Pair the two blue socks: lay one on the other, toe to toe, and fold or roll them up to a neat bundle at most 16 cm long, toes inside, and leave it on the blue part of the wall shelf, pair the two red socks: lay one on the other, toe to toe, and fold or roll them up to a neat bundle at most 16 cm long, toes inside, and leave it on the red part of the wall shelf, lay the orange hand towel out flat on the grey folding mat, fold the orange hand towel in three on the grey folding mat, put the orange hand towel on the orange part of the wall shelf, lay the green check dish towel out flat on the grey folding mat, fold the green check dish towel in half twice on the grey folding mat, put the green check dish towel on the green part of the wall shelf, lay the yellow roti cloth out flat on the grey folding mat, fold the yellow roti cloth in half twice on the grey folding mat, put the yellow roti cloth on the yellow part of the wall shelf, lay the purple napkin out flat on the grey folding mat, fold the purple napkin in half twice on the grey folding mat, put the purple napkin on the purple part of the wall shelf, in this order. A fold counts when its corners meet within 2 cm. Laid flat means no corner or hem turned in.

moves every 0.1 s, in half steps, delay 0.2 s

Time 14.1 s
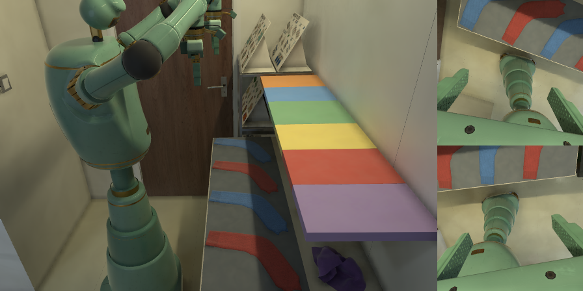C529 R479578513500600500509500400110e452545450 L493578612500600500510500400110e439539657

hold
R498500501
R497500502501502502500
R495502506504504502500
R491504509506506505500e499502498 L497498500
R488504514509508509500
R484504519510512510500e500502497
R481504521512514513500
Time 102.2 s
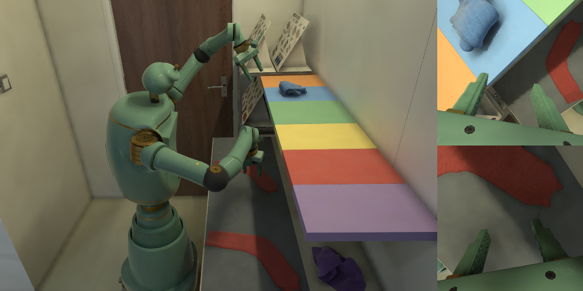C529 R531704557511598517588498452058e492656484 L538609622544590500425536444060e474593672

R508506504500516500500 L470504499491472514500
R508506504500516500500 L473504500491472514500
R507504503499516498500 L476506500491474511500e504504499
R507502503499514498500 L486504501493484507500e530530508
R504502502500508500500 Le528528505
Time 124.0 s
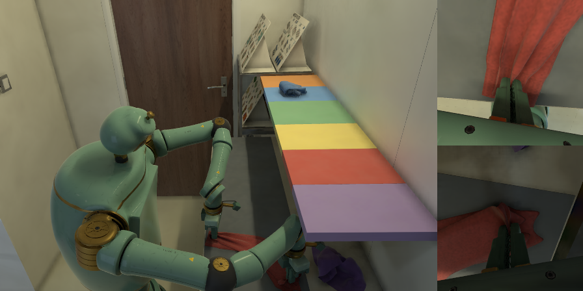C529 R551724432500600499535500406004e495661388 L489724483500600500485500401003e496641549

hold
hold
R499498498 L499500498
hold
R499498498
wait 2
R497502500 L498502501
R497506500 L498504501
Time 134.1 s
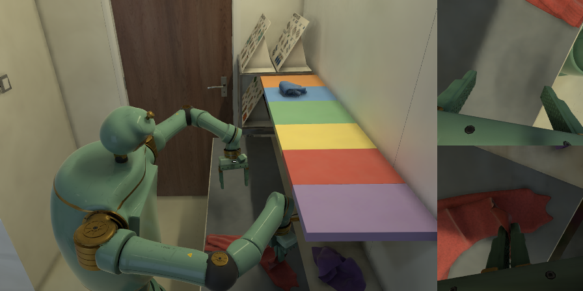C529 R543710442506600499551496414004e495655386 L510697525503597476401499484089e459644592

R508514494501506502500
R516526488501514504500
R517532486502516506500
R515534487501514504500
R511534487501514504500
R509534489501512504500
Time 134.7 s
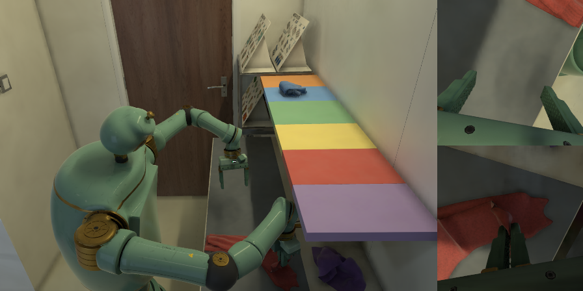C529 R547716440502600499543498410004e495659388 L510697525503597476401500484089e459644592

R508534487
R506532488500502500500
R503518493
hold
hold
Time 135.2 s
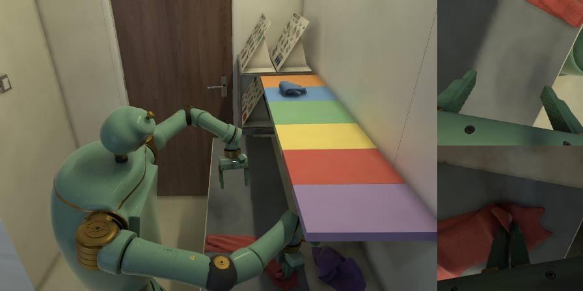C529 R549725437499600500536500407004e495663390 L510697525503597476401500484089e459644592

hold
R503502493500502500514
R503500488500502500521
R502500486
R502500486499500498512
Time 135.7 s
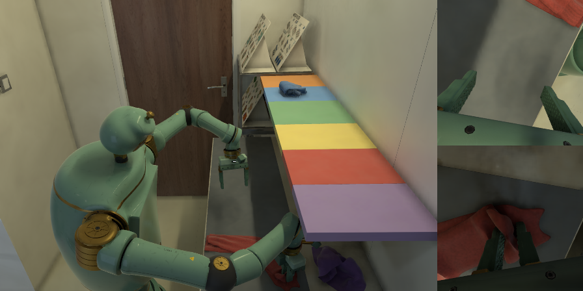C529 R549725436499600500536500407025e495663389 L510697525503597476401500484089e459644592

R503502488
R505502489500498500513
R503502488
R502502489
hold
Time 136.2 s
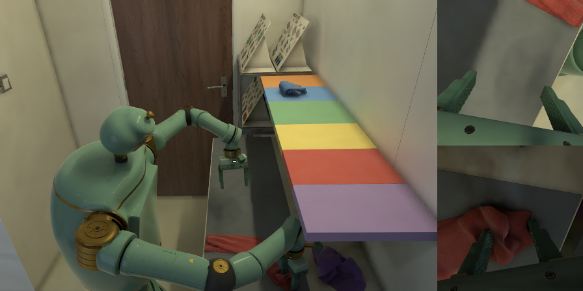C529 R550725432500600500536500407050e494663388 L510697525503597476401500484089e459644592

hold
hold
hold
R497490500497502500504
R497480502
R495484511503500500500
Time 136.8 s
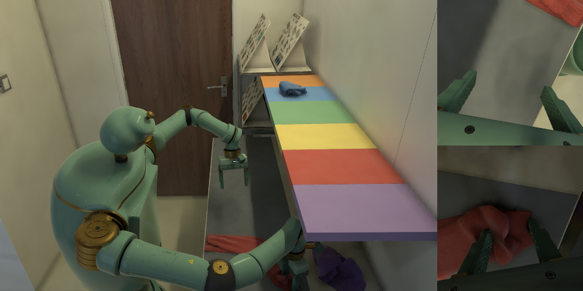C529 R550725432500600500536500407054e494663387 L510697525503597476401499484089e459644592

R492494516507498503500
R494506512
R497512507
R498508504
R498502501
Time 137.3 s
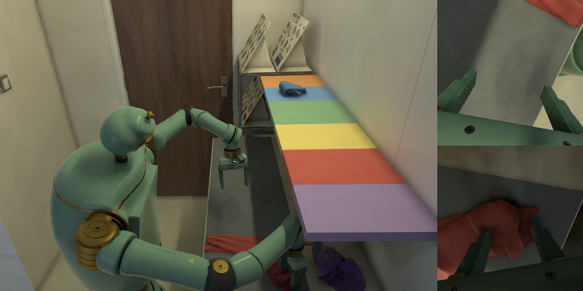C529 R549724434498600502536503407054e494663388 L510697525503597476401500484089e459644592

hold
hold
R498502504503500500500
R499504508
R499502506
hold
